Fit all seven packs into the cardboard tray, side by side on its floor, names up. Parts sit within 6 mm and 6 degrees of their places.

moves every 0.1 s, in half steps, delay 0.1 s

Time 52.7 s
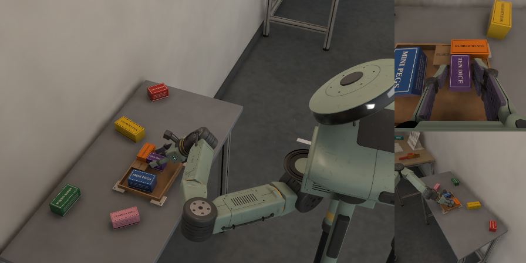C542 R462838582432567531541499591048e498786473

hold
hold
hold
R500486500
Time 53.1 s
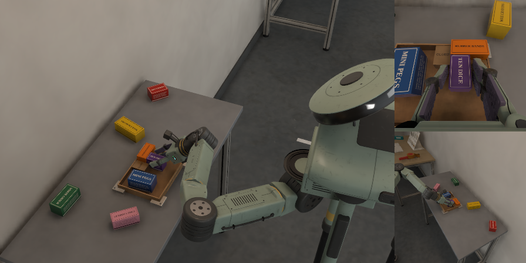C542 R462838582432567531541499591046e498786473

R500462500
R498438496e514458495
R495424488
R483434465500496500517
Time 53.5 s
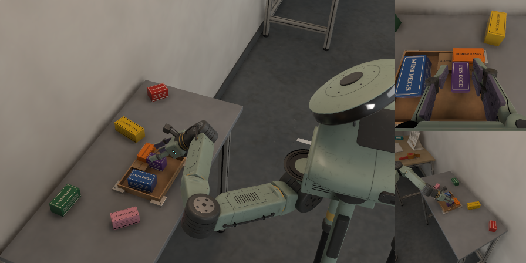C542 R462828581432566531541499591046e500782472

R464462433498492502500
R455490417498492502500
R457510419500492500500
R467526435500494500500
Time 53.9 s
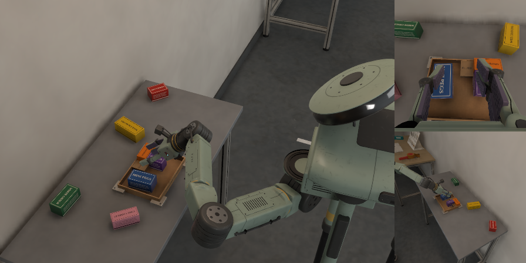C542 R454821567430566527536500593063e507778462

R479536460500496500500
R490532479
R497516492
hold
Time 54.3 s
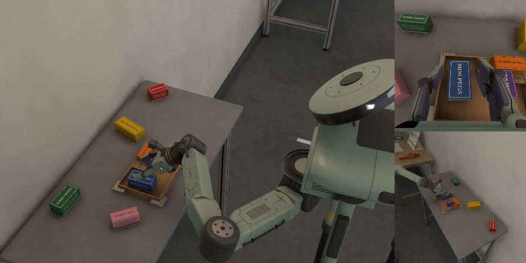C542 R450828558430566525534500594063e512783455

hold
R500520502
R500540502500498502500e492518503
R502548502e492520503
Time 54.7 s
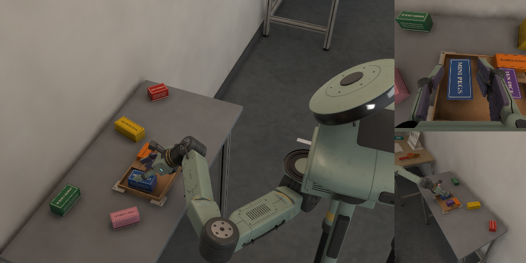C542 R451830559429566525533500594063e511785455

R502544502500500502500
R500526500
hold
hold
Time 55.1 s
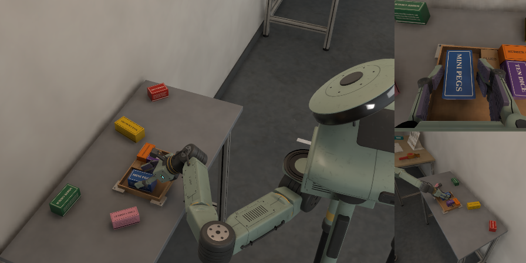C542 R451838559428565525533500594063e510789455

R502500500500500500486
hold
hold
hold
hold
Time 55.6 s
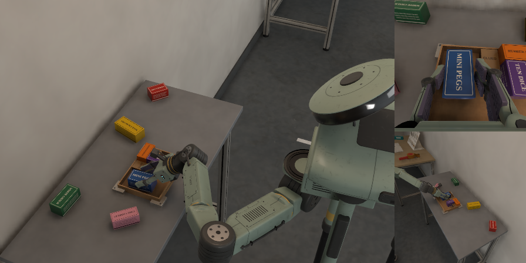C542 R451838559428565525533500594051e510789455

hold
R500496500498500500490
R498480500498500500490
R498460500500500500490
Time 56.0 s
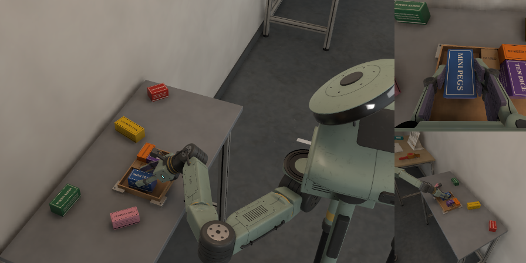C542 R451837559428565524533501594050e510789455

R500452500
R500456500
R500476500
R500492500
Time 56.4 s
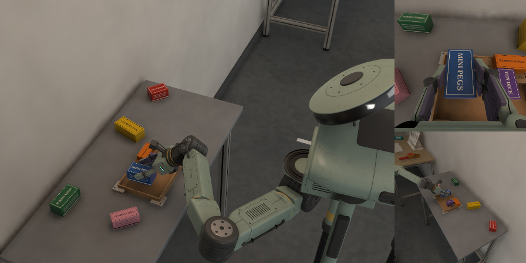C542 R451828559428565525533501594050e511784455

hold
hold
hold
hold
R487484509500490500500
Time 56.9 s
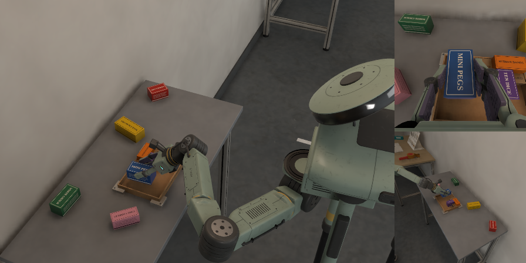C542 R451827559428565525533501594049e511783455

R470470525500480500500e466470553
R451472544500464500500e444462595
R434482558500452500500
R423490566500444500500
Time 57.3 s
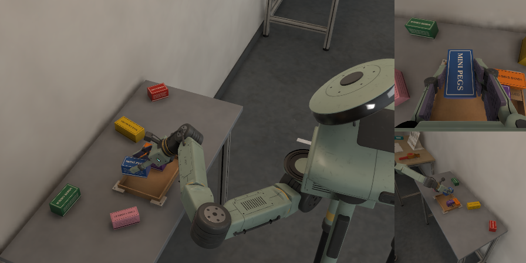C542 R444823564426566514518500598049e504778466

R423498566500442502500
R429506564500446502500
R440512555500454502500
R453520542500462502500
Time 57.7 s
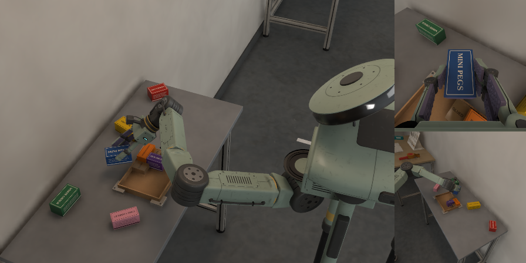C542 R430822576426566485481500598049e491778500

R465530533500472502500
R479542518498486502500
R493548507
R498548500500500502500
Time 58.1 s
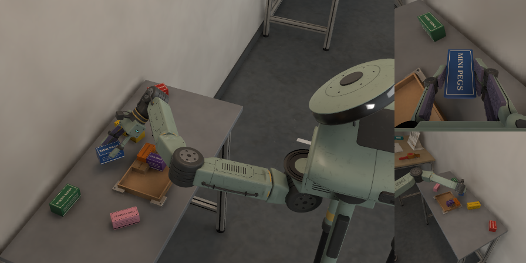C542 R420828585433566466456501590049e489783520

R498538498
R500530498
R500522500
R500512502
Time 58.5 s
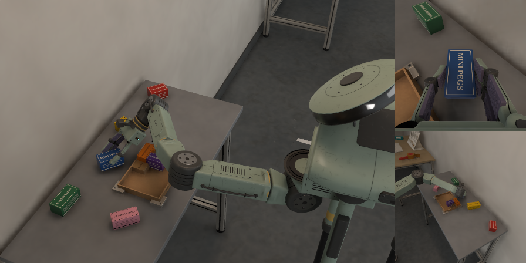C542 R419836585432565466456501590049e488788520

hold
hold
hold
R500500498500500500514
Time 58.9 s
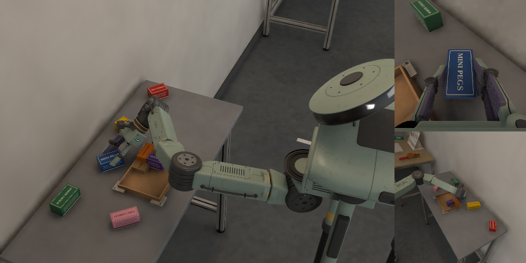C542 R420839585432565466456501590049e488788520

R500500498500500500510
R500500500
hold
R500486500
